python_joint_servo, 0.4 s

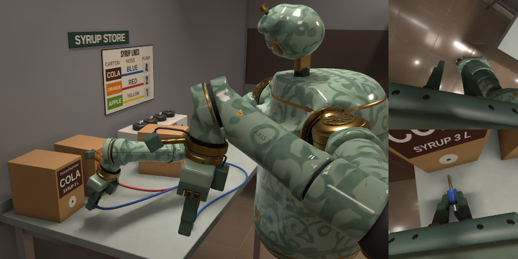R joints 56 14 -47 75 54 -109 96, 630 -170 913, 43 -18 -89, -41 -91 -1, 16. L joints 82 80 -52 130 141 -125 79, 366 338 1133, 19 -6 -98, -26 -97 1, 35. Torso joints 354. Base. Camera 406 908 1460, -8 -96 -28, -100 8 1
right.servo_j([0.982, 0.246, -0.816, 1.301, 0.942, -1.905, 1.674])
right.gripper.move(0.016)
left.servo_j([1.434, 1.394, -0.907, 2.271, 2.468, -2.177, 1.383])
left.gripper.move(0.035)
torso.move(0.354)
base.move(0.000, 0.000, 0.000)

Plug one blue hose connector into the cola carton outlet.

right.servo_j([0.979, 0.246, -0.817, 1.300, 0.940, -1.902, 1.674])
right.gripper.move(0.000)
